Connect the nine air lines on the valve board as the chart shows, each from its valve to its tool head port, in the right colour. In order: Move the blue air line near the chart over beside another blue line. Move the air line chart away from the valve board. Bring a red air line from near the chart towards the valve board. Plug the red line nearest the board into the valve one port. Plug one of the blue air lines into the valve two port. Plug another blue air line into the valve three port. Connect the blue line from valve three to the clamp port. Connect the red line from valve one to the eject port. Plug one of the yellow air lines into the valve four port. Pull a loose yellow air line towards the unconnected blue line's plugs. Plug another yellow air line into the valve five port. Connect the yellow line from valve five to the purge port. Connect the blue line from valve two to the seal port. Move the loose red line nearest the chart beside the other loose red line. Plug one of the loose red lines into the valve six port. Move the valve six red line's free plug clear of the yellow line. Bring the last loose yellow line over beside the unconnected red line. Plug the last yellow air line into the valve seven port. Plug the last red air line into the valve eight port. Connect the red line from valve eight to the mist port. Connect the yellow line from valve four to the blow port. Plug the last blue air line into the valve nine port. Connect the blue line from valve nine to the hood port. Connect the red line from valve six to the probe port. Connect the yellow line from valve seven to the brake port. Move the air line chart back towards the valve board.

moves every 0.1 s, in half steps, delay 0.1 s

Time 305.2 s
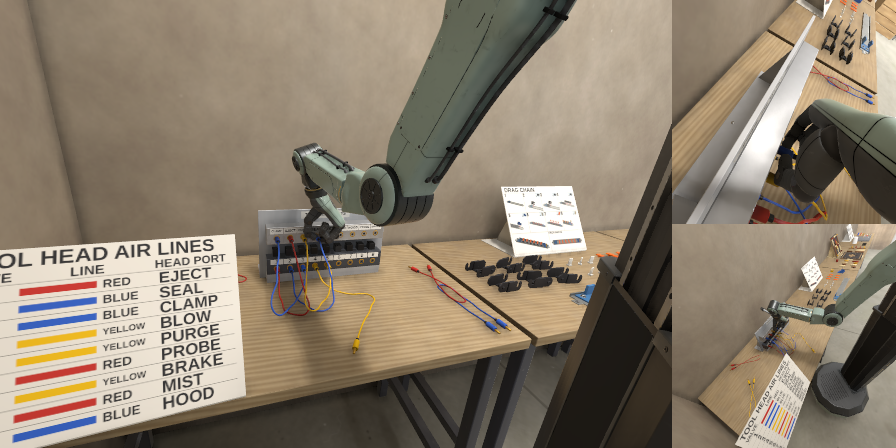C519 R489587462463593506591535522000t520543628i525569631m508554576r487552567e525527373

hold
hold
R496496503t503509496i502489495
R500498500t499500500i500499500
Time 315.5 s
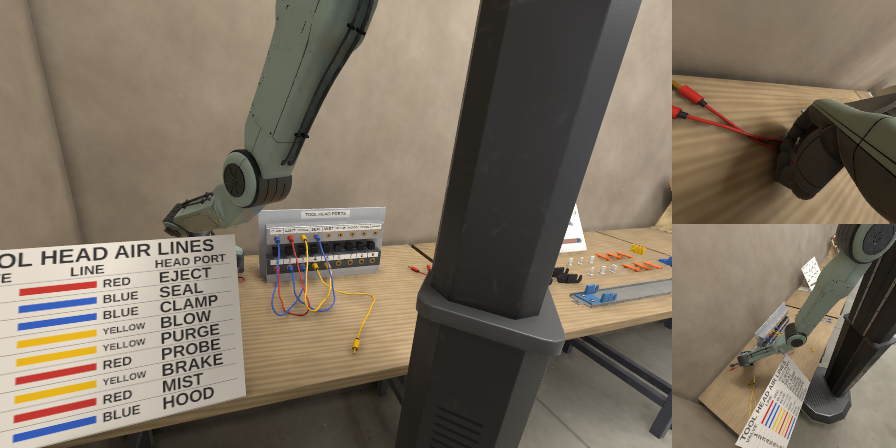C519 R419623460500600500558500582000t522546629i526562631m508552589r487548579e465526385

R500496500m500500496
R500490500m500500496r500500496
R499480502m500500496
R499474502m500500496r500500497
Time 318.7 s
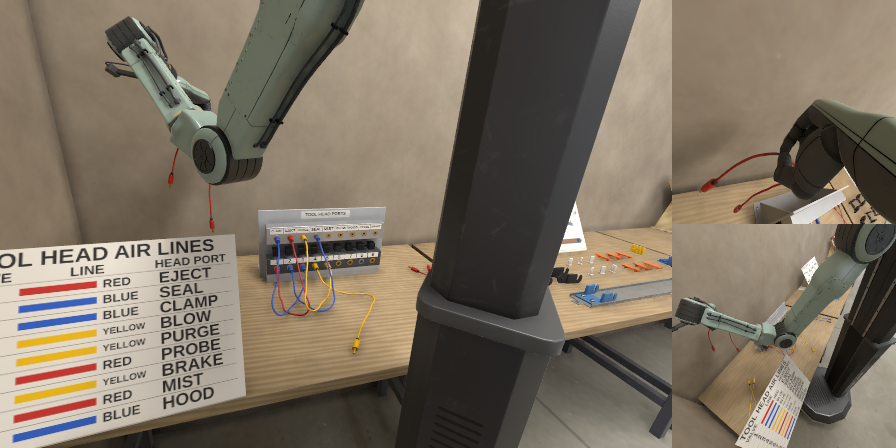C519 R400513470506597524530475592000t522546629i525562631m508554576r487552567e451517389

R504420482508490497500
R510438478508492497500
R515462474506492496500
R516478472506492496500
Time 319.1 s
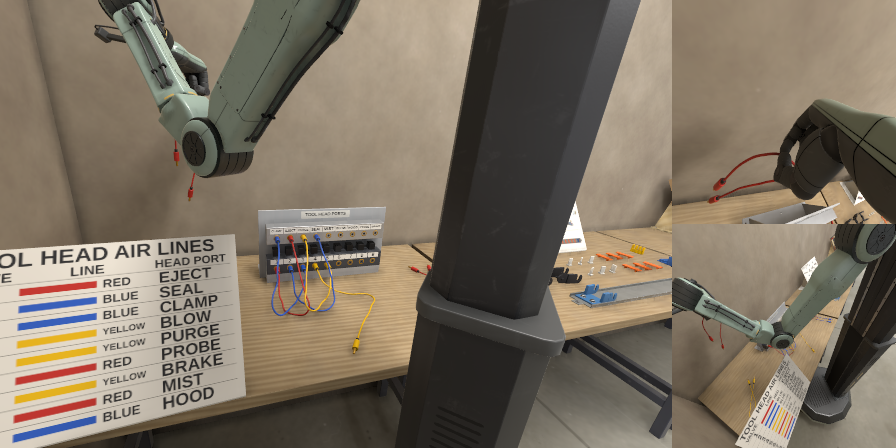C519 R402496466505595531523469592000t522546629i525562631m508554576r487552567e447514389

R517488470506492496500
R517496468505492498500
R517500468505492498500
R517502470504492497500
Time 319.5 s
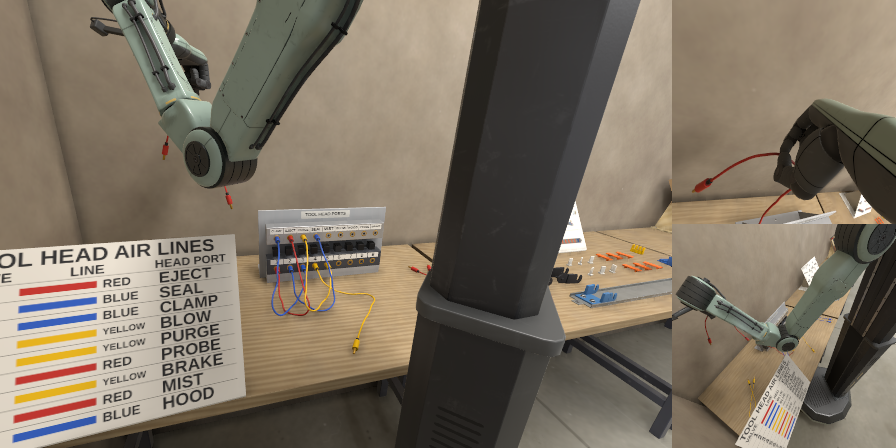C519 R405494459505593536516464592000t522546629i525562631m508554576r487552567e449518385

R517502475504494497500
R513502477504494497500
R512502479504494497500
R510500485504494500500
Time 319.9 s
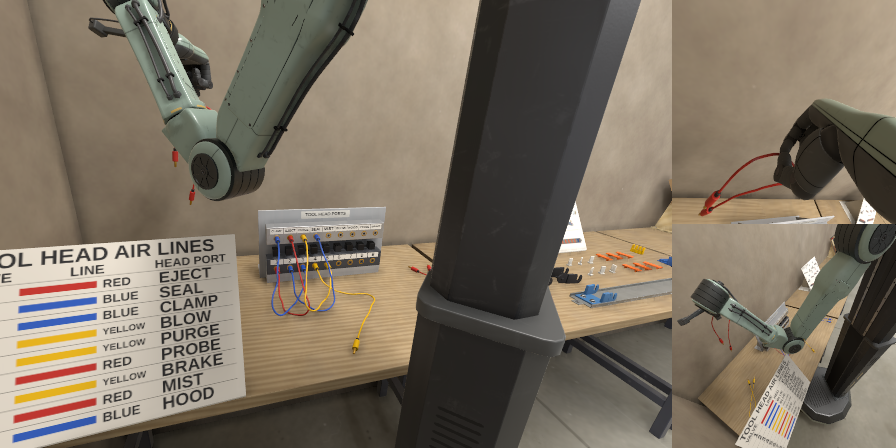C519 R409494453504592539510461591000t522546629i525562631m508554576r487552567e453522380

R506500492503496499500
hold
hold
hold
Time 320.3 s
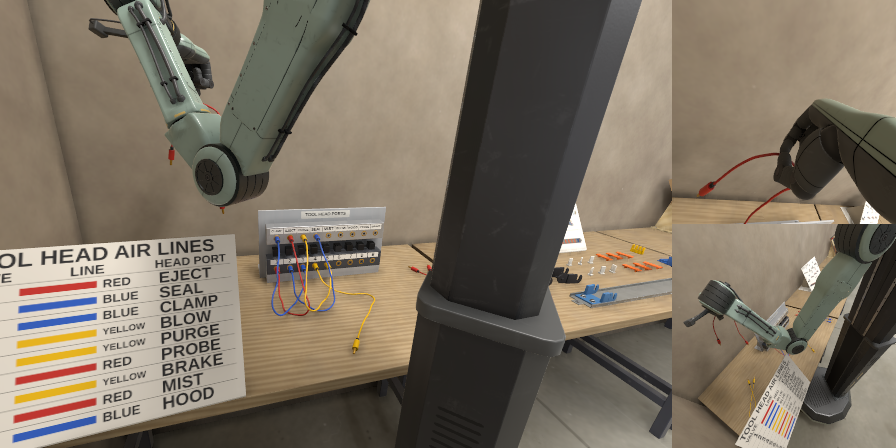C519 R410494452504591541508459591000t522546629i525562631m508554576r487552567e456524378

hold
B499500500
B492500500
B480500500
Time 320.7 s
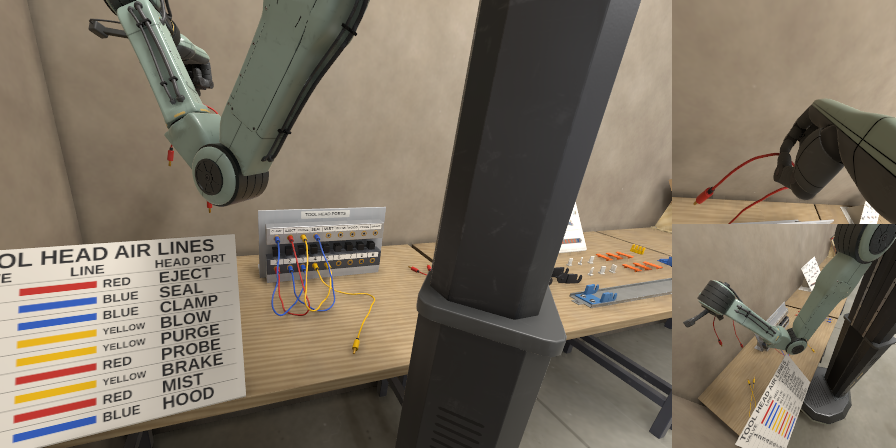C519 R410494452504591541508459591000t522546629i525562631m508554576r487552567e456523378

B468500500
B458500500
B451500500
B447500500
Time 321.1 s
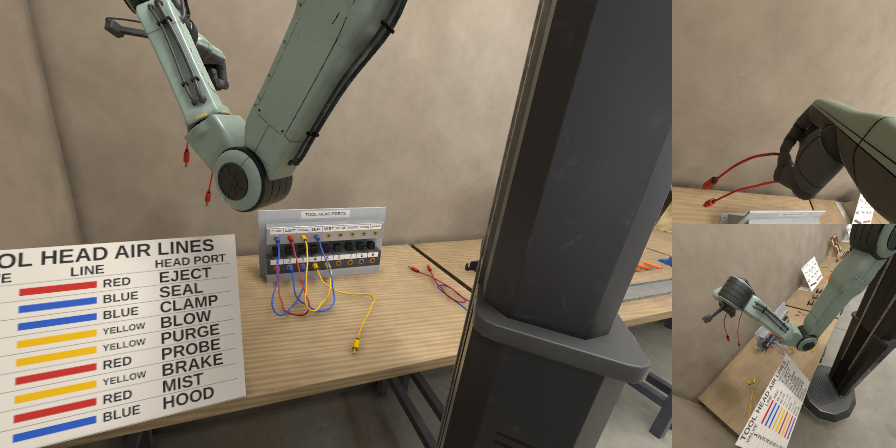C519 R424494445504591540508459591000t522546629i525562631m508554576r487552567e467523373

B446500500
B449500500
B453500500
B461500500
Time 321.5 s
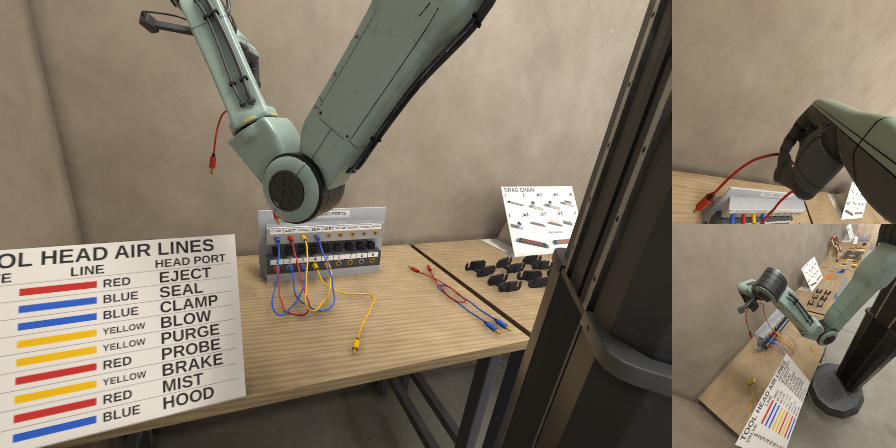C519 R445494434504591541508459591000t522546629i525562631m508554576r487552567e488523362

B472500500
B483500500
hold
hold
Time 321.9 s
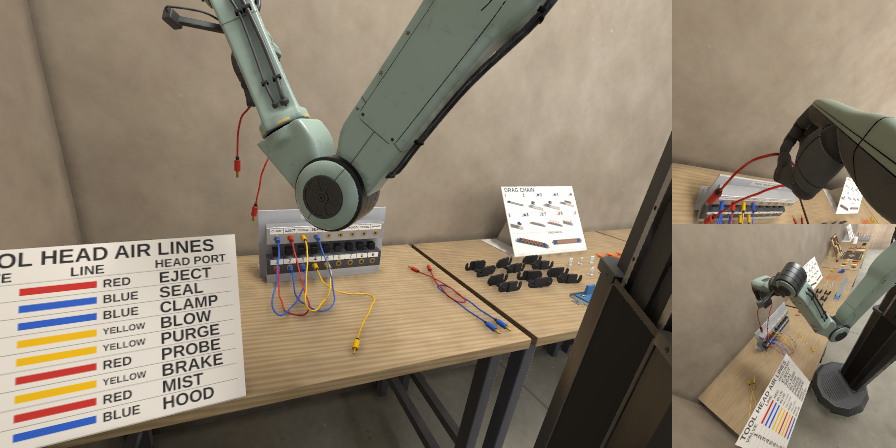C519 R455494429503591541508459591000t522546629i525562631m508554576r487552567e500523356

hold
hold
hold
hold
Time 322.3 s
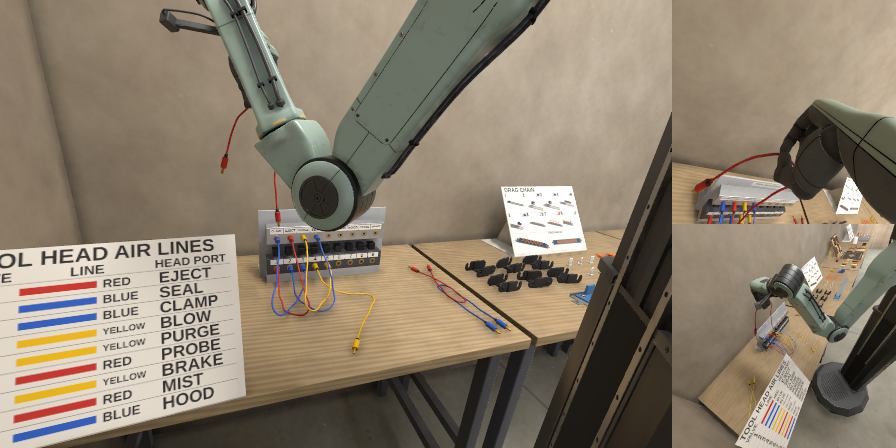C519 R454494430504591541508459591000t522546629i525562631m508554576r487552567e500523356

hold
hold
hold
hold
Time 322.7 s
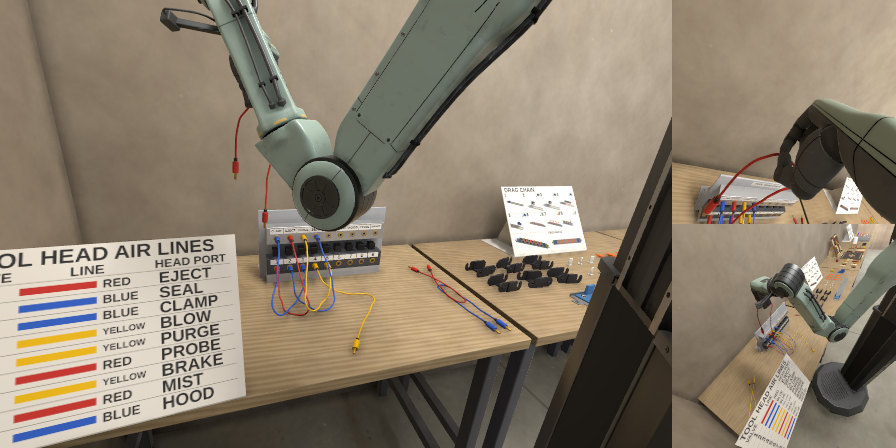C519 R454494430504591541508459591000t522546629i525562631m508554576r487552567e500523356

hold
hold
hold
R500500500
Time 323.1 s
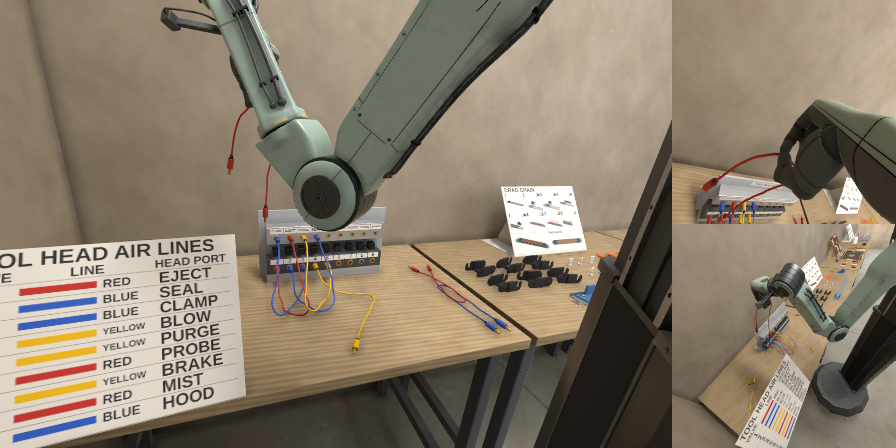C519 R454494429504591541508459591000t522546629i525562631m509554576r487552567e500523356

R507500499502502496500
R515500496502502492500
R521500493503502490500
R528498491503504488500
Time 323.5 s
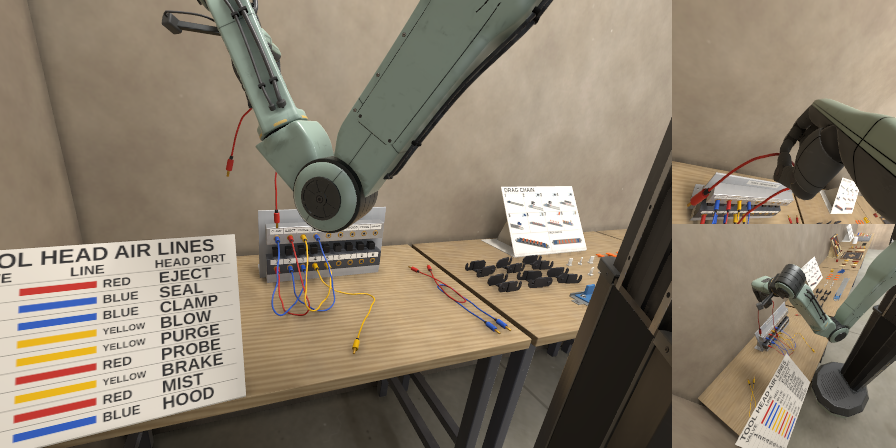C519 R457494429508591541508458590000t522546629i525562631m508554576r487552567e500524356

R537498491503506488500
R549500490502508487500
R562500487503510484500
R572500484504510482500
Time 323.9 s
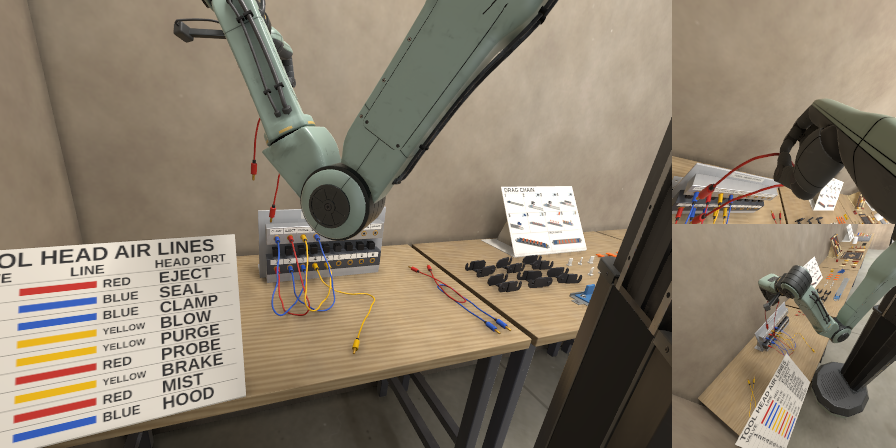C519 R467494427518589543508455589000t522546629i525562631m508554576r487552567e503526354

R582500482502512481500
R592500480502516477500
R602500478501520474500
R609500477500524471500
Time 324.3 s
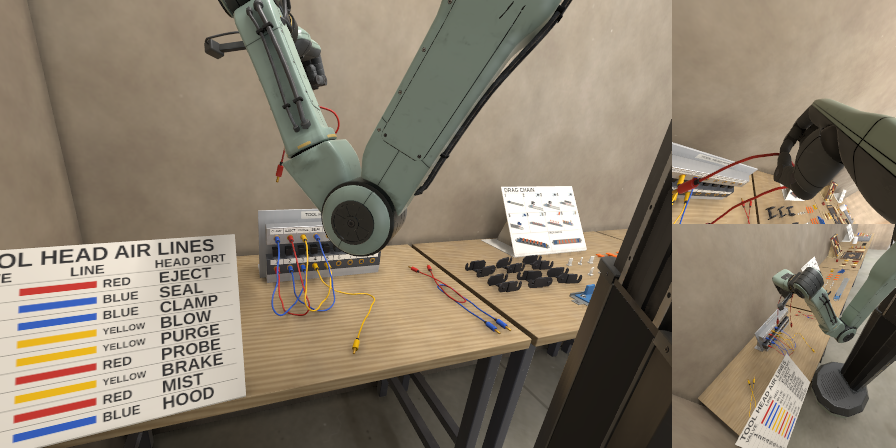C519 R487494423536583542509452587000t522546629i525562631m508554576r487552567e511530350

R614500475500526469500
R617498474498528468500
R616498476496532467500
R615498478494534466500
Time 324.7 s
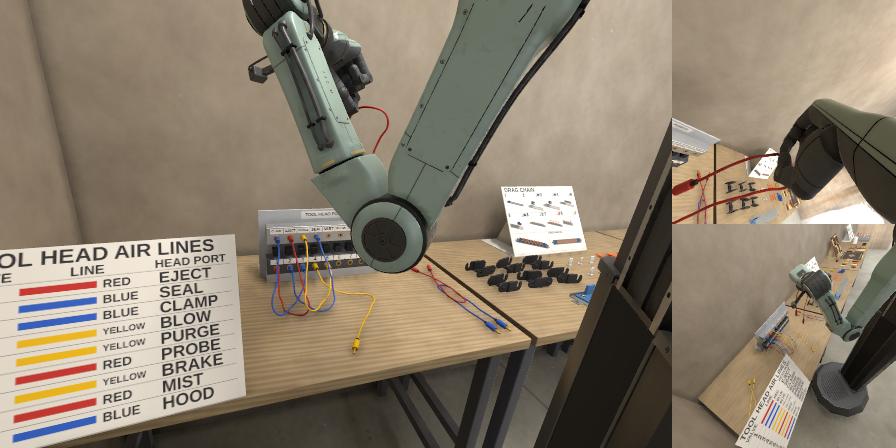C519 R513493416561573532515450585000t522546629i525562631m508554576r487552567e521534347

R611500478490534466500
R603502479488532470500
R596508480486528473500
R590514483483524476500
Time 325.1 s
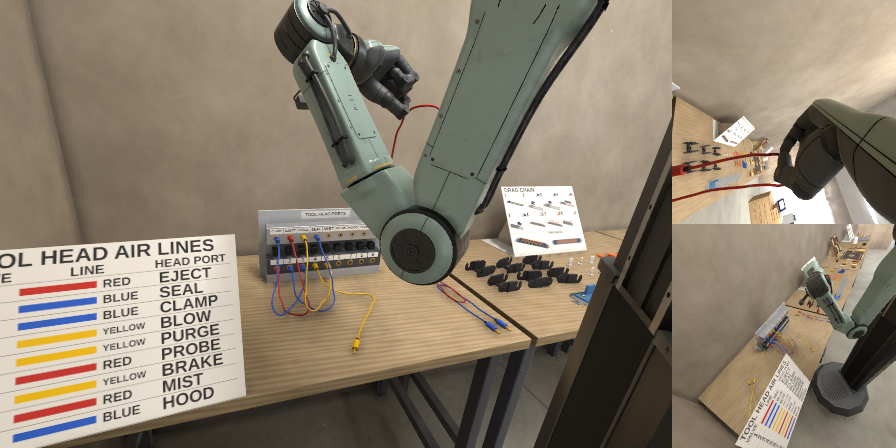C519 R538493411581558510524452584000t522546629i525562631m509554576r487552567e531536344

R580530485479518483500
R570548487478512490500
R558568490477504498500
R550586493472498507500
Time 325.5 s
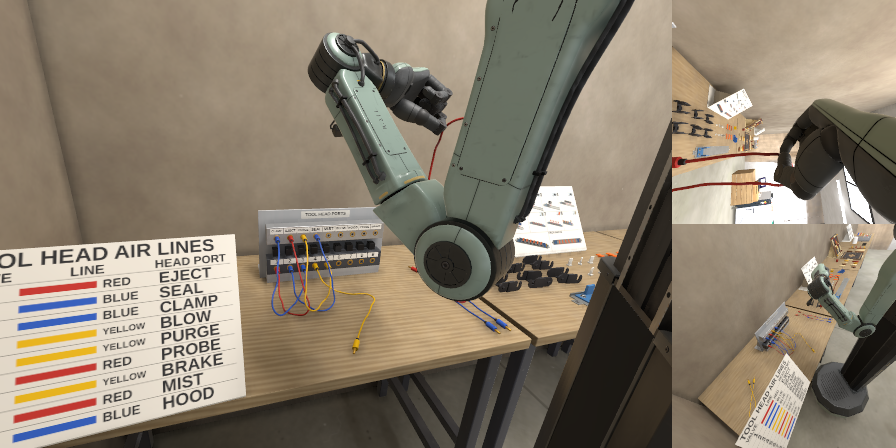C519 R556501407587549491530463588000t522546629i525562631m509554576r487552567e542538339

R540598495470496517500
R529604499469492523500
R519604502470490530500
R511598505471488537500
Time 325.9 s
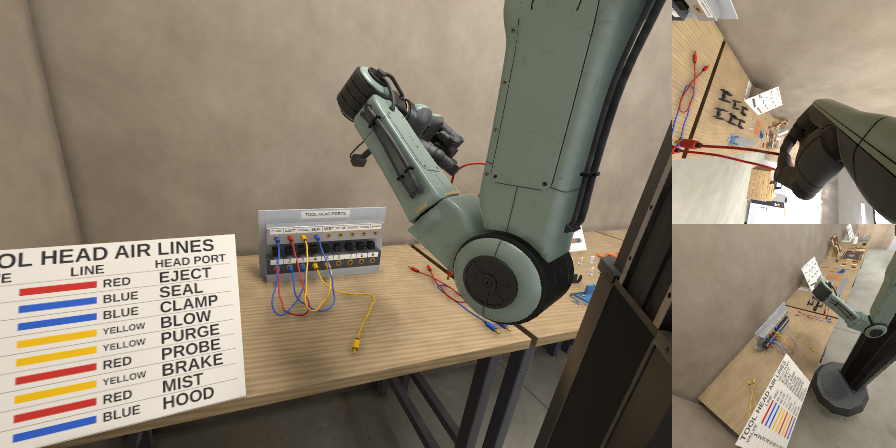C519 R564523405581556482529488595000t522546629i525562631m509554576r487552567e551538328

R502588510474486541500
R497578512477484542500
R494570517484480543500
R493566523491478542500
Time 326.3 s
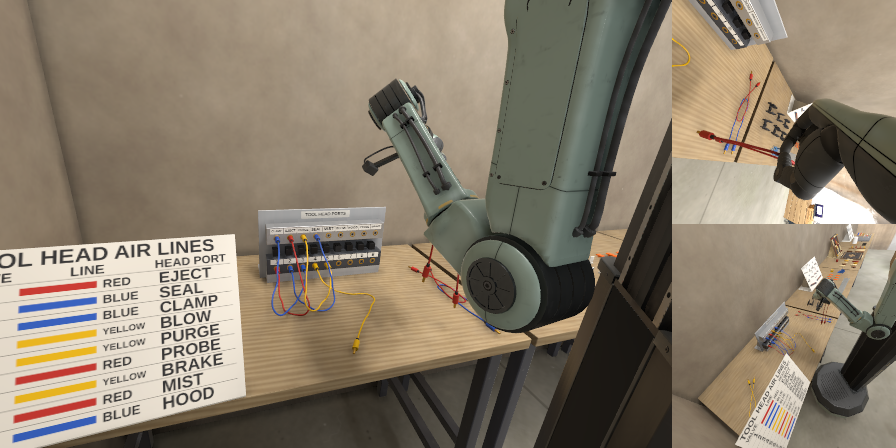C519 R564543407563574477518515597000t522546629i525562631m509554576r487552567e552537323

R491564527495476542500
R489560532498474541500
R489556537502476538500
R490556540505478536500
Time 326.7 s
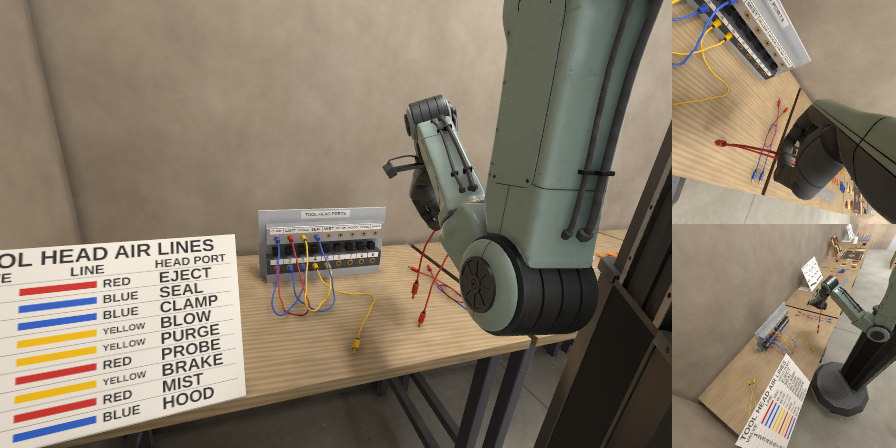C519 R561557414542589482495522597000t522546629i525562631m509554576r487552567e549537319

R491556542507478532500
R493556541506478529500
R502556543506480525500
R511558545507484523500t501508496
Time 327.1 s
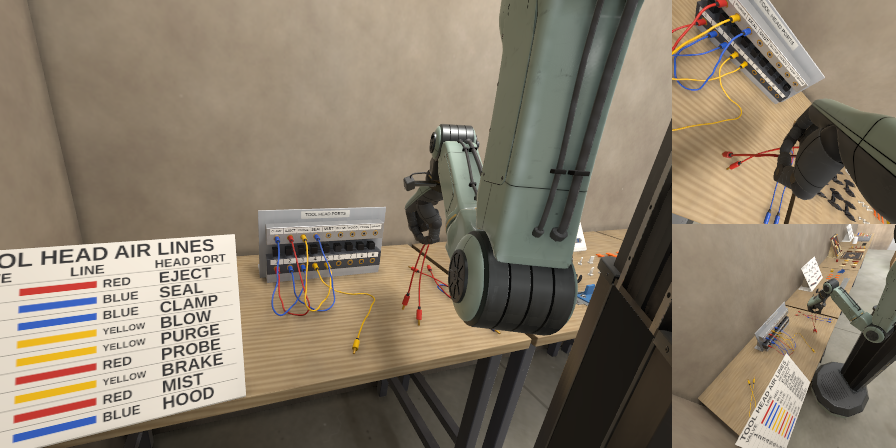C519 R558570423524597490475516595000t522546629i525562631m509554576r487552567e546537321

R525560550506486520500
R540562550506486516500
R553568552506488512500
R561574549506490510500
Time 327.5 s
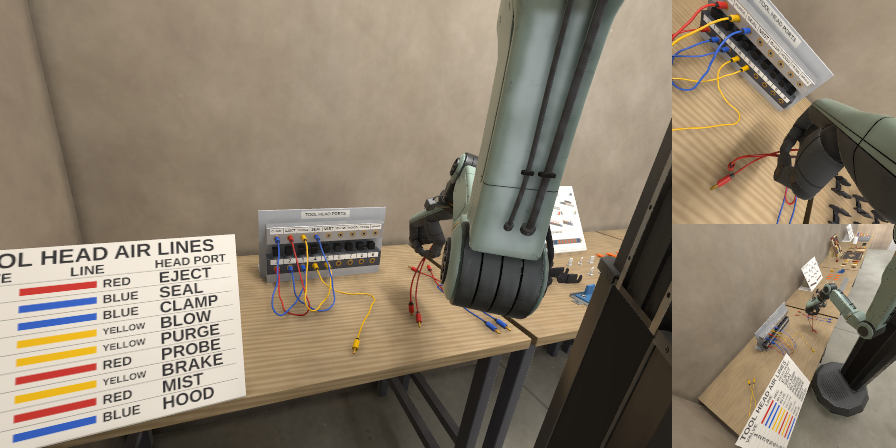C519 R565584434511599495462509592000t522546629i525562631m509554576r487552567e546538329

R559580544505492509500
R555586538504494506500
R548590530502494505500
R540590524503494504500
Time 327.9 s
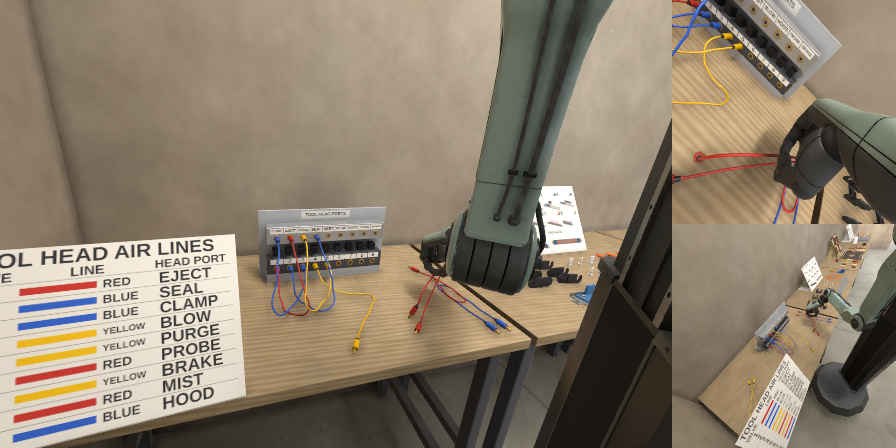C519 R577602443505600497456505590000t522546629i525562631m509554576r487552567e552538342

R527578517505496504500
R517564510503496504500
R511546505503494504500
R504530502505494504500
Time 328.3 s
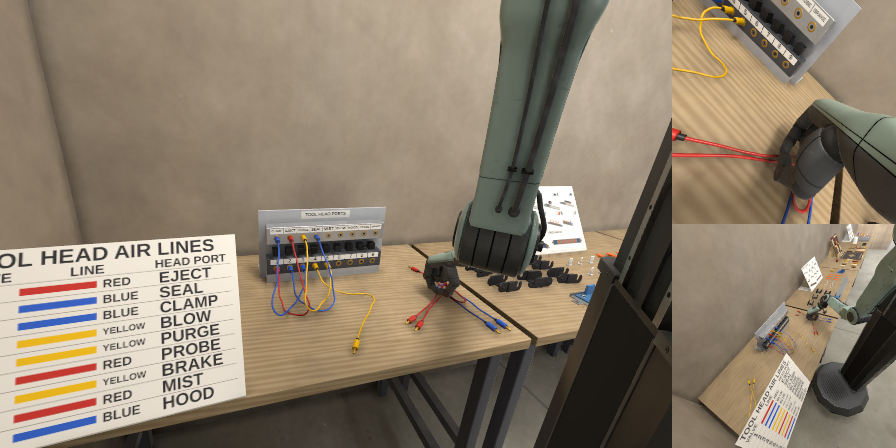C519 R582619446502600498452502588000t522546629i525562631m509554576r487552567e558536351

R500516500
hold
hold
R500500500
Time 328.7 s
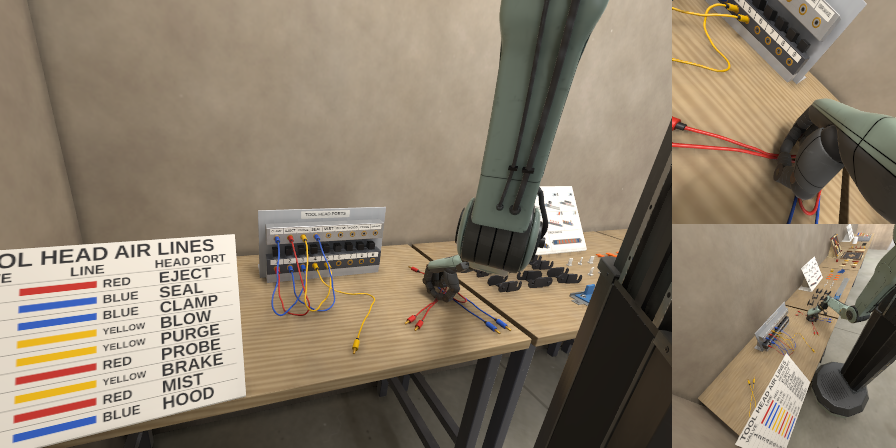C519 R582621447500600500450500587000t522546629i525562631m509554576r487552567e560535353

Rt501505497i501497497m500500502r500499502
Rt500497498i499506499m500497505r500499506
Rt500491500i498513500m499499511r500497511
Rt500489501i498514501m499499507r500498510
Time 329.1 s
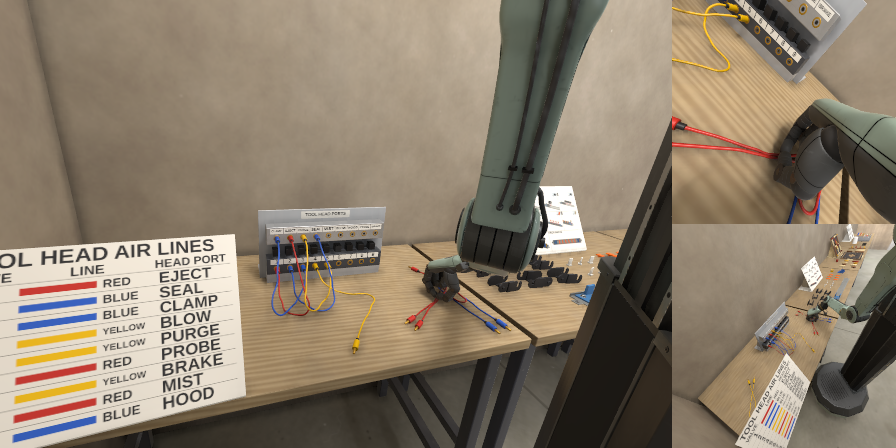C519 R582621447500600500451500587000t522546628i525564629m509552579r487551571e560535353

Rt500492501i498511501m500500504r500499508
Rt500497500i499504500m500500503r500499506
hold
Ri500499500m500501504
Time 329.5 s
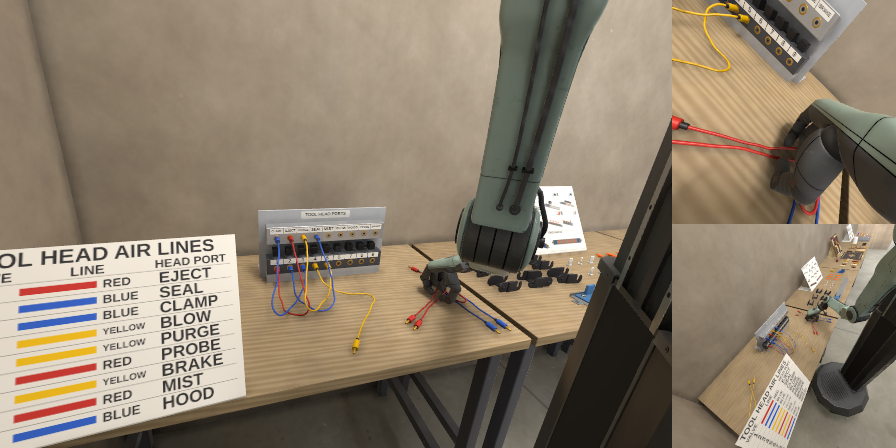C519 R582621447500600500450500587009t522536629i523577631m508552587r487548582e560535353

R500494500r499500500
R500484500r500500499
R500472500r500500498
R500462500r500500497
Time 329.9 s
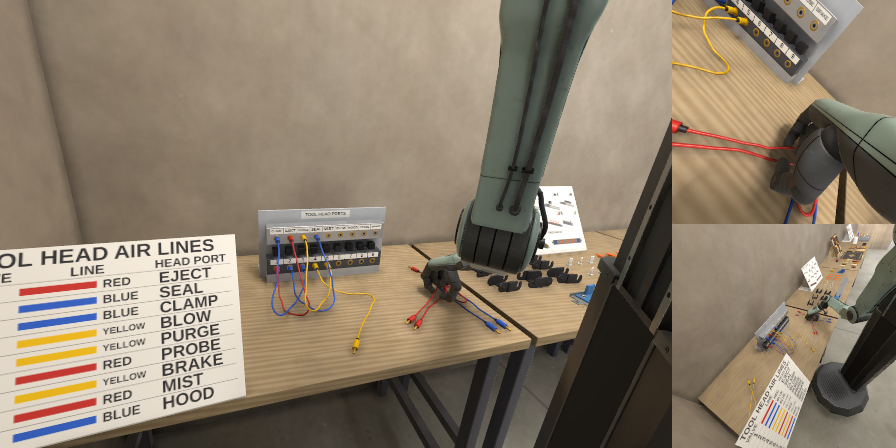C519 R582619447500600500451500587009t522536629i523576631m508553590r486548583e559535353

R500454500
R500454500
R500470500
hold
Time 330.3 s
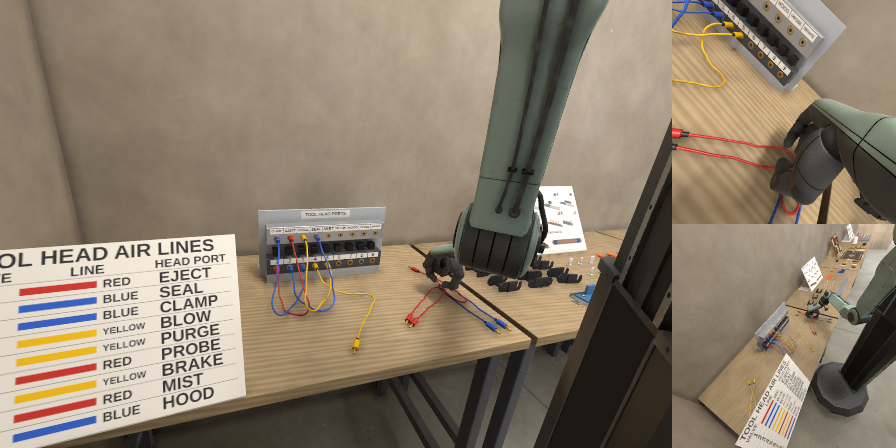C519 R582609447500600500451500587009t522536629i523576631m508553590r486548580e558536351

hold
hold
hold
R496502505500492500500
R489504508500482500500
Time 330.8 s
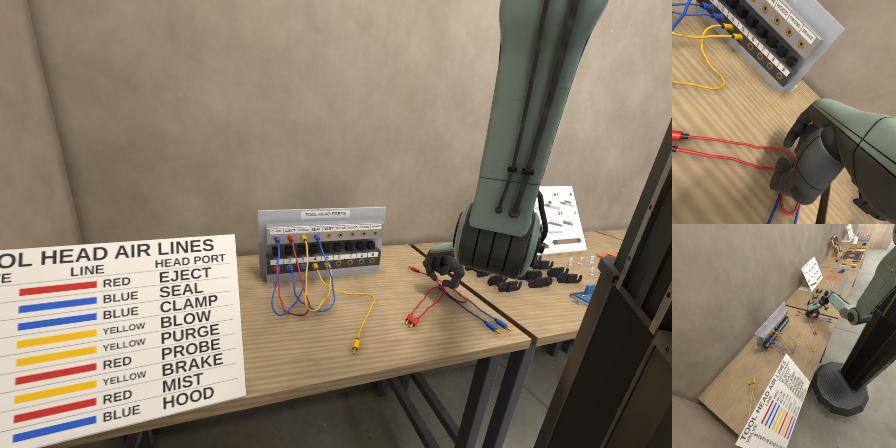C519 R582609447500600500451500587009t522536629i523576631m508553590r486548580e558536350

R484506515500472500500
R479508516500466500500
R478508518500462500500
R481510516499464502500
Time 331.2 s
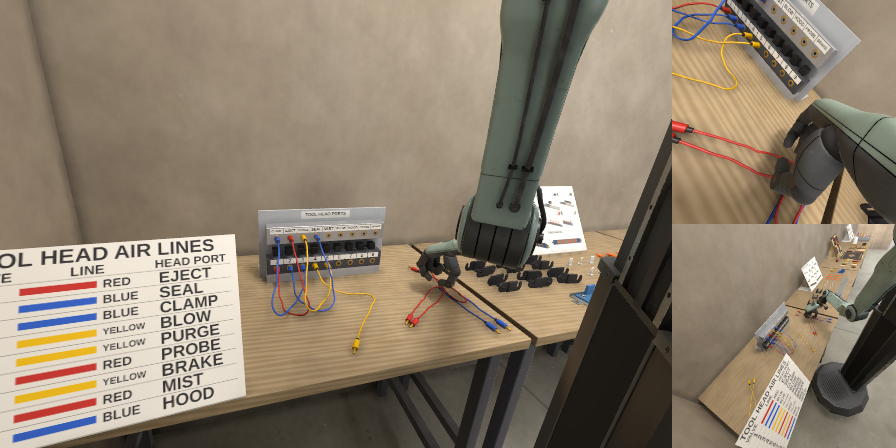C519 R579611449500600500434500575009t522536629i523576631m508553590r486548580e561534357

R489510510499472502500
R493508505500480500500
R496504500
hold
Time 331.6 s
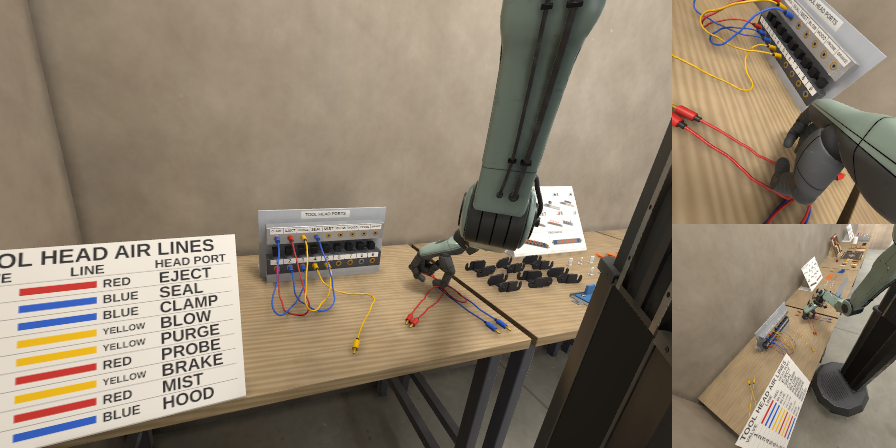C519 R576613452500600500419500559009t522536629i523576631m508553590r486548580e565531365

hold
R500500500
hold
hold
R502500501
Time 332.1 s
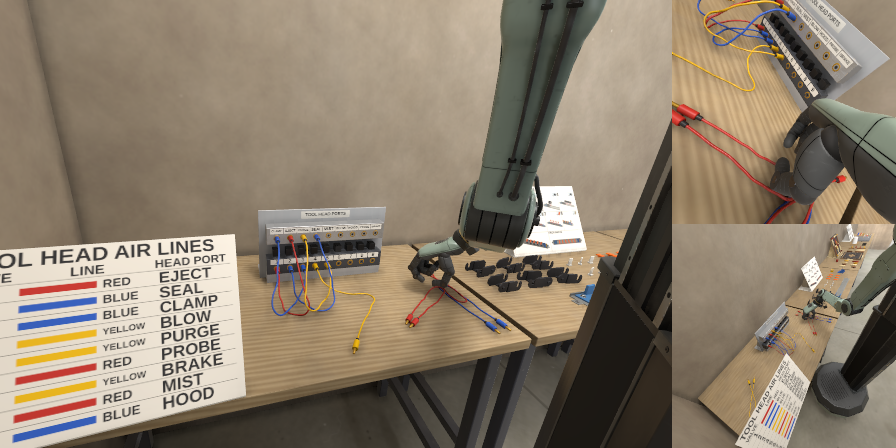C519 R576613452500600500419500558009t522536629i523576631m508553590r486548580e565531366

hold
hold
R500502500
hold
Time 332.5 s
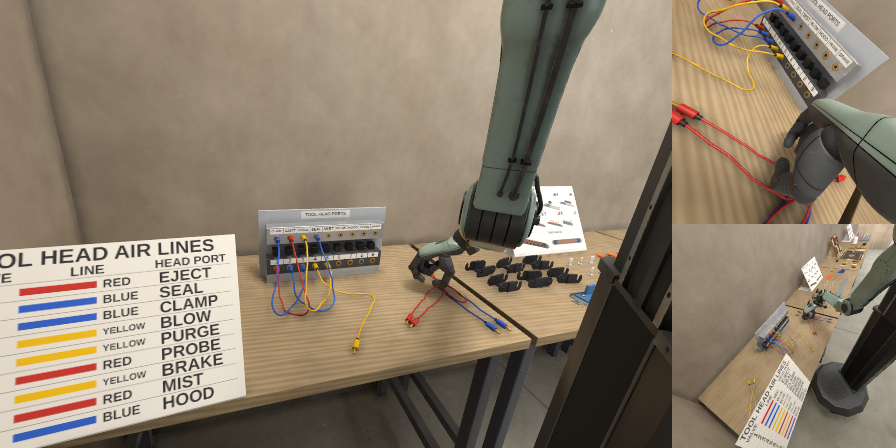C519 R576613452500600500419500558009t522536629i523576631m508553590r486548580e565531366

hold
R501512498
R502526496500498500500
R502532496
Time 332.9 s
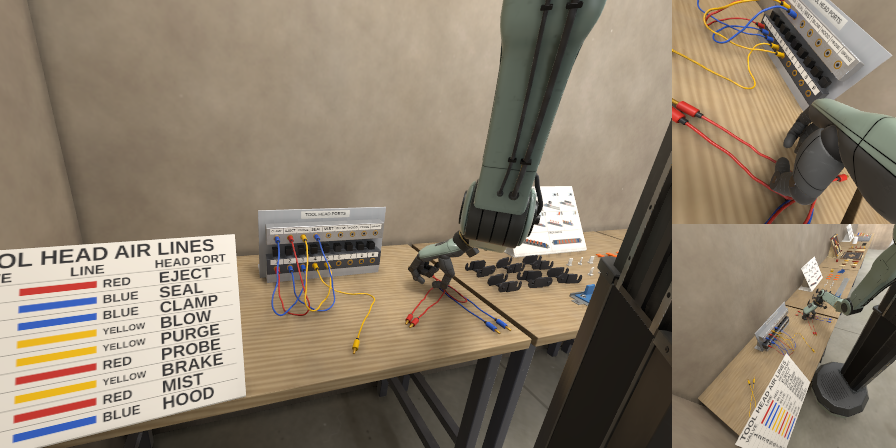C519 R576615452500600500419500558009t522536629i523576631m508553590r486548580e565531366

R501532498
R501528498
R501522498
R499512497
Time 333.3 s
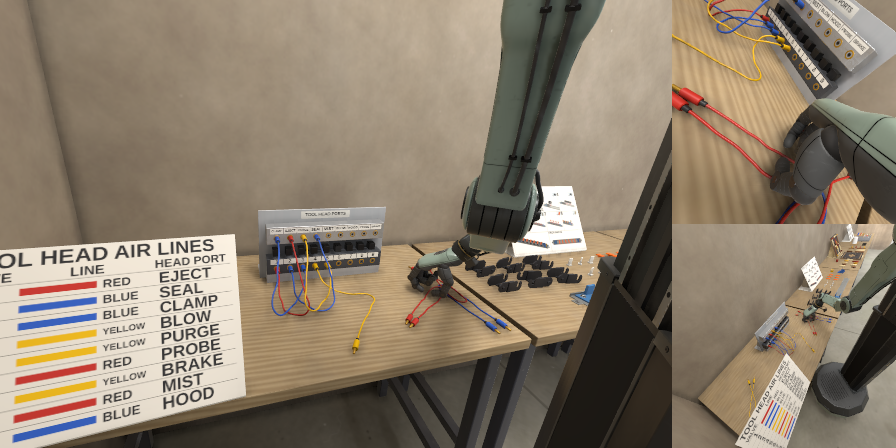C519 R576622451500600500418500558009t522536629i523576631m508553590r486548580e567530369

hold
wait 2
Rt500501500i500498500
Rt500504500i500495500
hold
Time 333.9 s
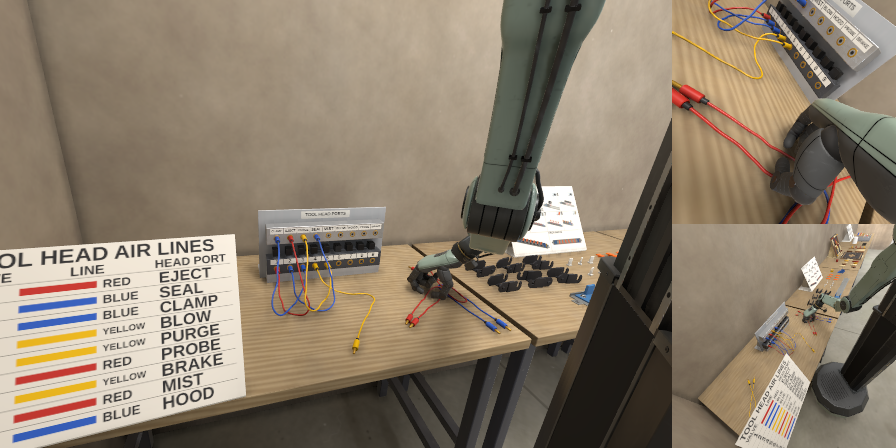C519 R576623451500600500418500558008t522537629i524575630m508553590r486548580e567529369

Ri500495500
Rt500502500i500495500
Ri500495500
Rt500503500i500495500
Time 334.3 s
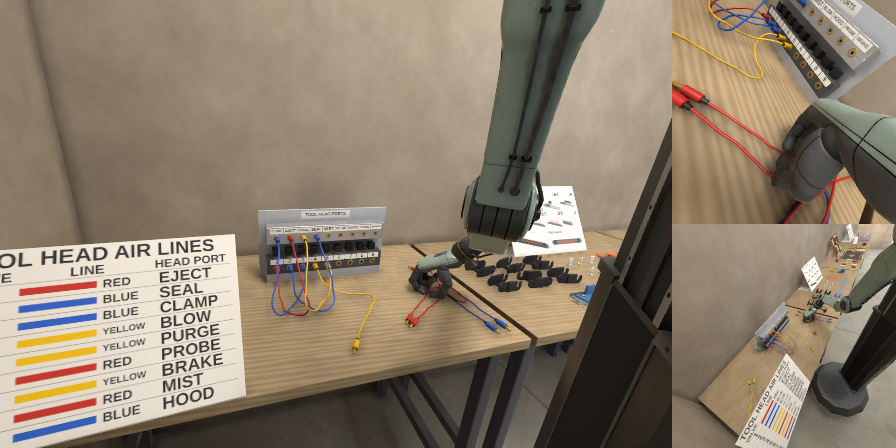C519 R576623451500600500418500558001t522541629i524569631m508553590r486548580e567529369

Rt500504500i501495500
Rt500504500i500495500
Rt500504500i501495500
Rt500504500i501495499
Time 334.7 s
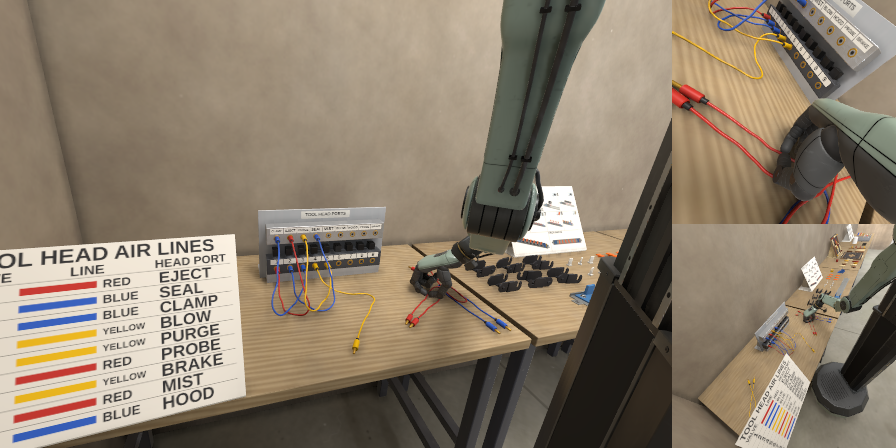C519 R576623451500600500418500558000t522544629i525563631m508553590r486548580e567529369

R500496500t500504500
R500490500t500505499
R500480500t500503498i500497498m500500499
R500474500t501506496i501494496m500500497r500501497
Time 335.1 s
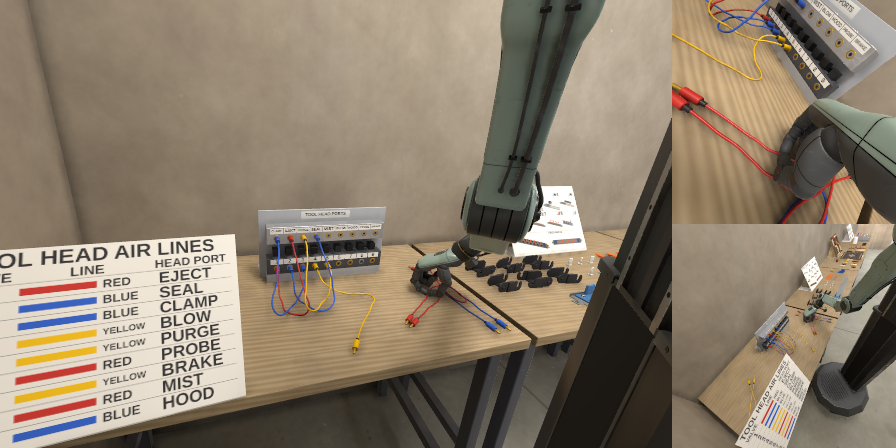C519 R576621451500600500418500558000t522546630i525563632m508553590r486548580e567530369

R500470500t501508495i502491494m500499496r500500496
R501468503t501509495m500500496
R500470500m500500496r500500497
R500474500m500500496r500500497
